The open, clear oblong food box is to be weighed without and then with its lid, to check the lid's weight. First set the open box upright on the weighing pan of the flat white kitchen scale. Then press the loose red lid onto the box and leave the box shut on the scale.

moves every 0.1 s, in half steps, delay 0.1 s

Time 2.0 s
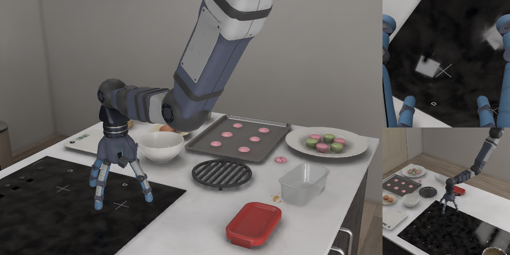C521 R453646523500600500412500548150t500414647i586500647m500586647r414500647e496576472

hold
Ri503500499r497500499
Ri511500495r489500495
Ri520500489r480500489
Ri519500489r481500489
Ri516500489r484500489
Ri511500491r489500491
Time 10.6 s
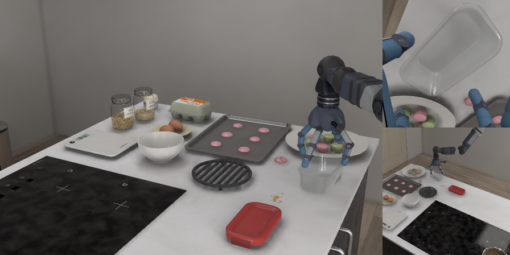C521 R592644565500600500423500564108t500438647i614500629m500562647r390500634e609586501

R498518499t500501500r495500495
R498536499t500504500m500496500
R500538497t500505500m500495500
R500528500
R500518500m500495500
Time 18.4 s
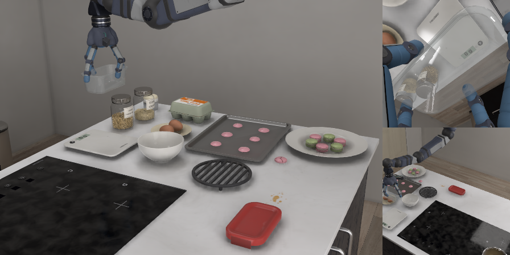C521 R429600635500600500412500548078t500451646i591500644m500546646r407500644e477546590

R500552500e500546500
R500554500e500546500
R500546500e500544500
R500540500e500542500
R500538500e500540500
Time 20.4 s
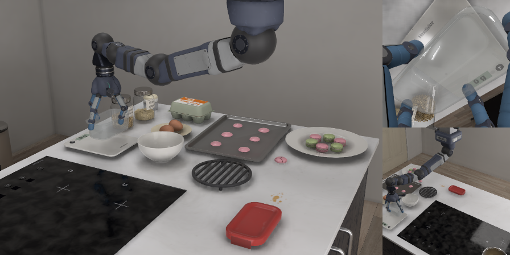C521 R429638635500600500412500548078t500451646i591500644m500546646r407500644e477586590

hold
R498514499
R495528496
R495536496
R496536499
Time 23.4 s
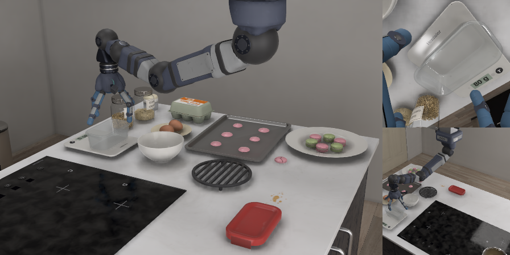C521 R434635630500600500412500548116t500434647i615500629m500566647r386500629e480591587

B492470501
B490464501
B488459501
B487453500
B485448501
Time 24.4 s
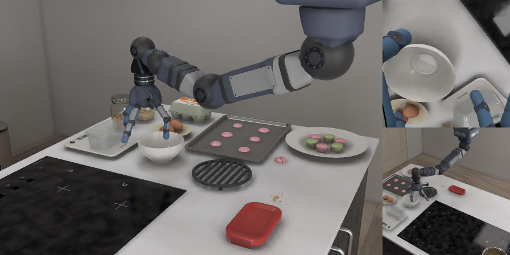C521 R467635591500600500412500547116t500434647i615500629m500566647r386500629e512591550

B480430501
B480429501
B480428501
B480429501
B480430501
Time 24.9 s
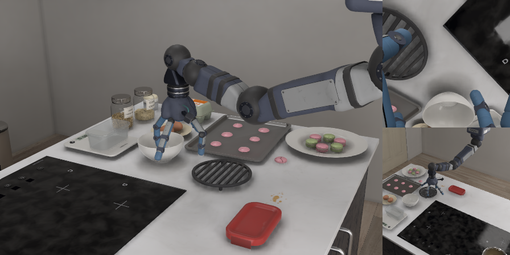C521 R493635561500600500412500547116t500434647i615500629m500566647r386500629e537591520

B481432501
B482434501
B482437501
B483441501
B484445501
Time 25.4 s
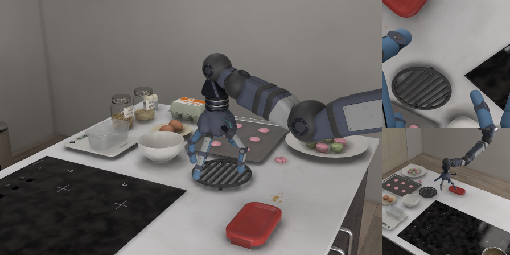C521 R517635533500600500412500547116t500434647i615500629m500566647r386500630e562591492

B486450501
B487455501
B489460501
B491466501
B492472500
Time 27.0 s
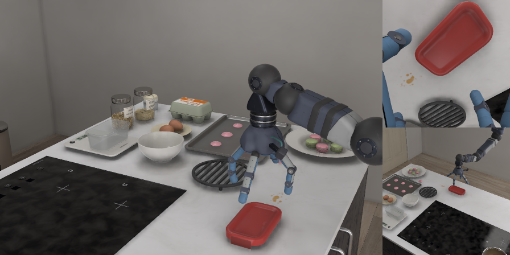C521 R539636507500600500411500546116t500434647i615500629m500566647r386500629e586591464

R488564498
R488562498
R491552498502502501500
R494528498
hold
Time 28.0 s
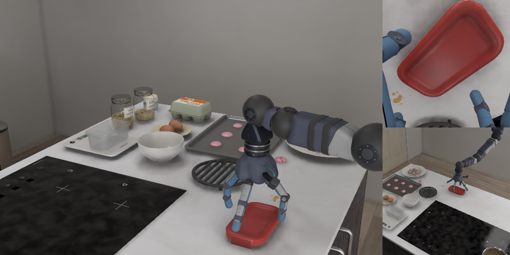C521 R536652506500600501412500548116t500434647i615500629m500566647r386500630e586594462

R503536500t500507500i498500502m500490500r501500501
R502522501t500501500i499500500m500499500r500500499
R500514500t500502500i499500500m500498500
R497508500m500496500
R499504502t500510500i498500502m500482499r500500499
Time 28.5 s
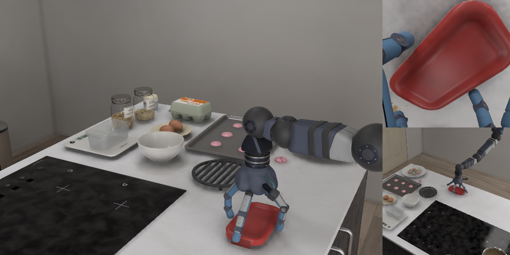C521 R536659506500600500412500548108t500438647i613500630m500562647r389500632e587594462

R500502500t500501500i501500499m500499500r496500497
Rt500501500m500501500
Rt500505500i501500500m500488499r496500496
Rt500517498i499500502m500471494r501500500
Rt500526495i494500505m500460488r504500503
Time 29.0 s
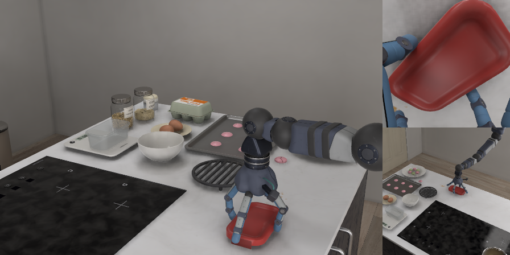C521 R536660506500600500412500548093t500443647i615500629m500552647r389500632e587594462

Rt500527495i494500505m500464489r505500504
Rt500530494i494500505m500461488r504500503
Rt500529494i494500505r503500502
Ri494500505
Ri494500504
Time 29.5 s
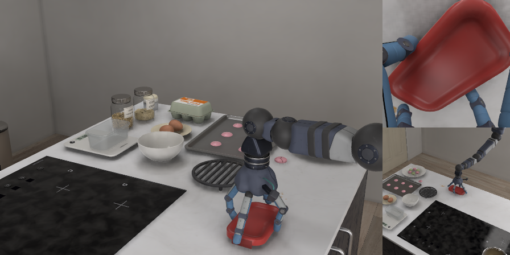C521 R536660506500600500412500548091t500444646i606500636m500551646r399500640e587594462

hold
R500498500i497500502r498500499
R500484500i496500503
R500466500
R500446500i499500500
R499434502498498499500i502500499
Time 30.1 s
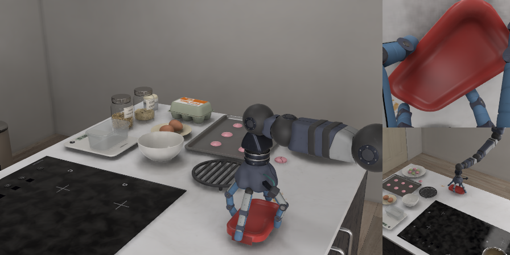C521 R536656506500600501412500548091t500444646i599500641m500551646r400500640e587594462

R497424503498496499500
R495422503
R492434506500498500500
R490450510
R492472506
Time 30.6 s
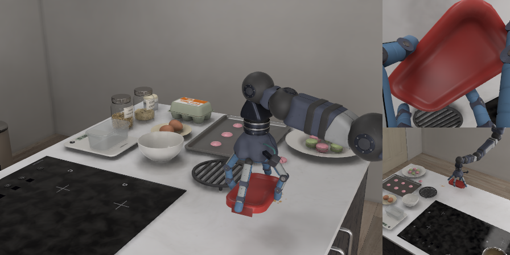C521 R535638507500600500411500546091t500444646i599500641m500551646r399500640e585588464

hold
hold
hold
hold
hold
B501502500
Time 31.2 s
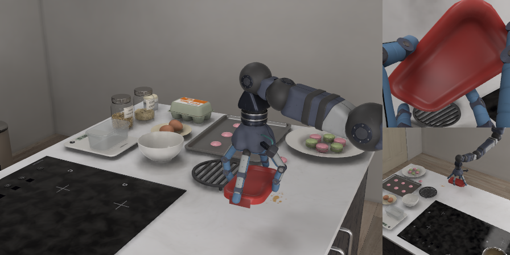C521 R534634508500600500411500546091t500444646i599500641m500551646r399500640e583584465

B502506500
B503512500
B505519499
B507527499
B509533499
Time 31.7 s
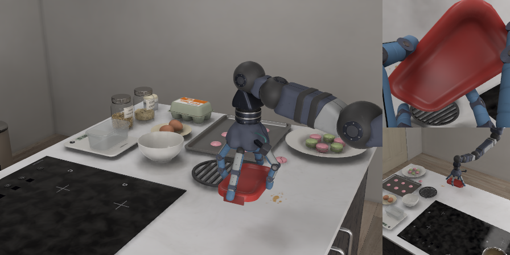C521 R530634513500600500411500546091t500444646i599500641m500551646r399500640e580584468

B510539499
B512544499
B513549499
B515554499
B516558499
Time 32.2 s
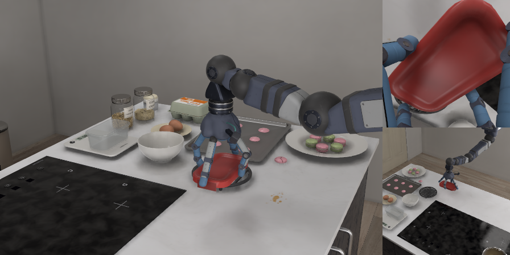C521 R514634531500600500411500546091t500444646i599500641m500551646r399500640e566584485

B517562499
B518565498
B518567498
B519569498
R500500500 B519571498
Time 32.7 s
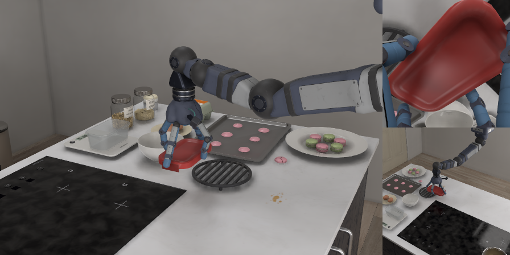C521 R491634558500600500412500547091t500444646i599500641m500551646r399500640e543584511

B519572498
B519572498
B519571499
B519569499
B519567498
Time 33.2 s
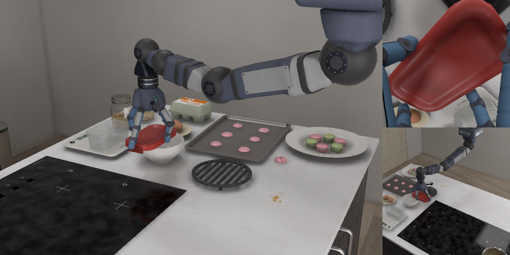C521 R466634588500600500412500547091t500444646i599500641m500551646r399500640e517584540

B518565498
B517562499
B516559499
B515554498
B513549498
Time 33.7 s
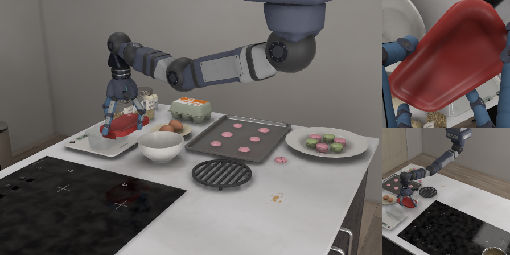C521 R443634614500600500412500548091t500444646i599500641m500551646r399500640e494584567

B512544499
B510539500
B509533499
B507526499
B506517499
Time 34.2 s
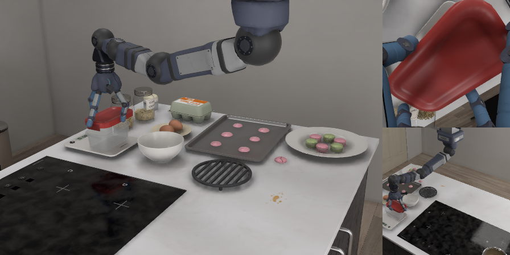C521 R429634631500600500412500548091t500444646i599500641m500551646r399500640e479584585

B504507500
hold
hold
hold
hold
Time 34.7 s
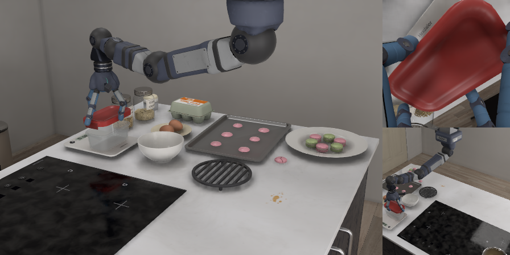C521 R428634634500600500412500548091t500444646i599500641m500551646r399500640e476584589

R498510499505500497500
R497522497511498493500
R498526496
R500522500503500500500
R503514505502500504500
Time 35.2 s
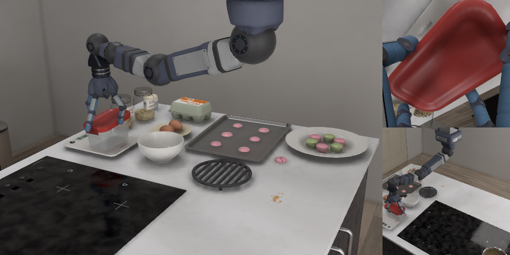C521 R428638634503600505412500548091t500444646i599500641m500551646r399500640e476586589

R506508508501500506500
R506506508498500509500
R503508505496500515500
R504510501499500514500
R501508498503500513500
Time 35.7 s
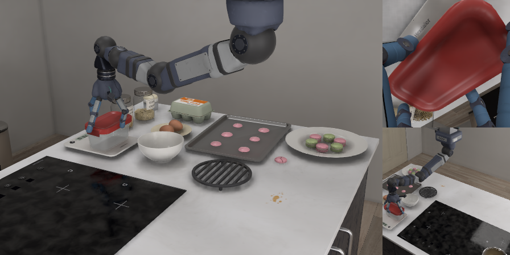C521 R429641635494600504412493548091t500444646i599500641m500551646r399500640e479592588

R496504502
R492504504
R491506505498500493500
R492510504493500486500
R495510503493500486500
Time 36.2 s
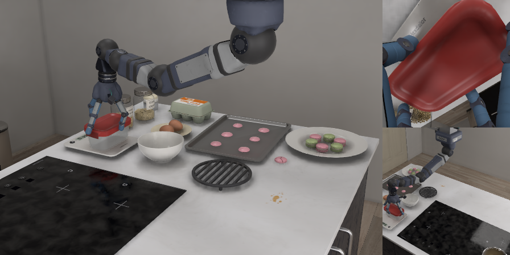C521 R427643636494600504412493548091t500444646i599500641m500551646r399500640e479593587

R497510500495500491500
R501514498497500495500
R501514498
R504516498
R505520497
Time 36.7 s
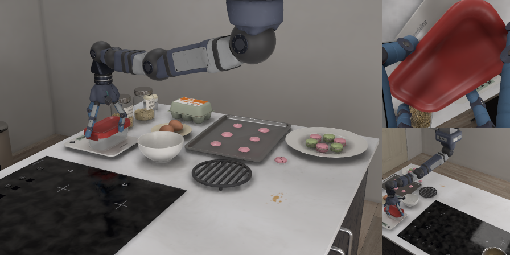C521 R427645636500600500412500548091t500444646i599500641m500551646r399500640e476583590

hold
hold
R503510497t500514499i501500500m500479497
R500502500t500500501m500499500
R500500500t500499500m500500501
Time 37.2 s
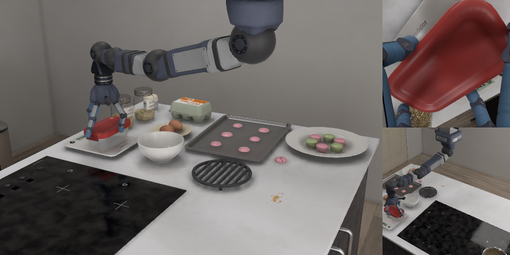C521 R427645636500600500412500548092t500444646i599500641m500551646r399500640e476583590

R500500500i500500501m500501500
Rt500500499i498500501
R500500500i499500500
Rt500496500i501500499m500504500r499500499
R500498500t500492501i512500492m500511500r493500495
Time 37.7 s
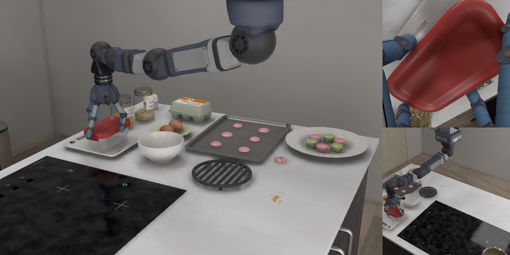C521 R427645636500600500412500548097t500441646i596500643m500554646r399500640e476582590

R500484500t500490501i520500485m500514500r490500492
R500464500t500490500i514500490m500513500
R500432500t500490500i505500496m500511500
R500404500t500490500i503500497m500510500r495500496
R500388500t500491500i503500497m500510500r495500496
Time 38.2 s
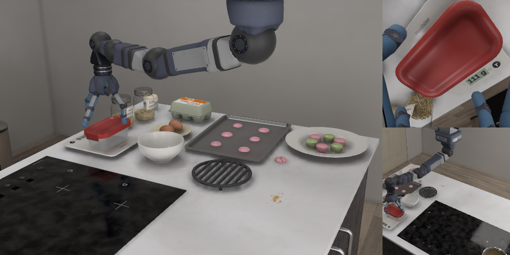C521 R427635636499600500412499548130t500426647i611500632m500572647r393500636e476582590

R500394500t500491500m500511500
R500434500t500495501m500510500r496500496
Rt500496500r496500496
R503500497m500502500r497500497
hold
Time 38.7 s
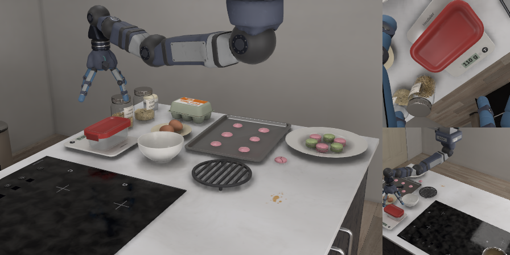C521 R427617636500600500412500548150t500414647i614500629m500586647r387500630e474573592

R500500500
hold
hold
hold
hold
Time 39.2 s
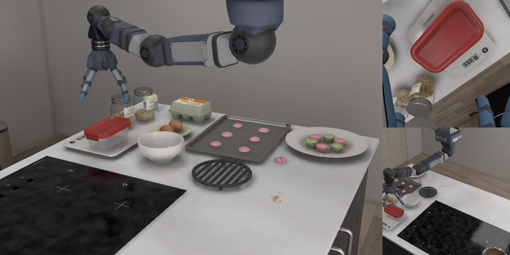C521 R427617636500600500412500548150t500414647i614500629m500586647r386500629e474573592

hold
hold
hold
hold
hold
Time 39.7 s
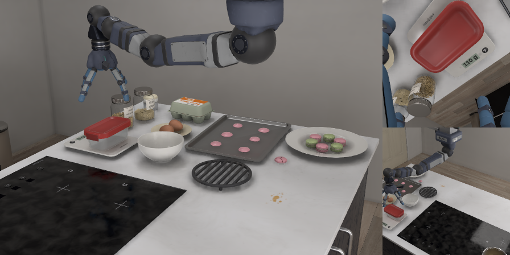C521 R427617636500600500412500548150t500414647i614500629m500586647r386500629e474573592

done
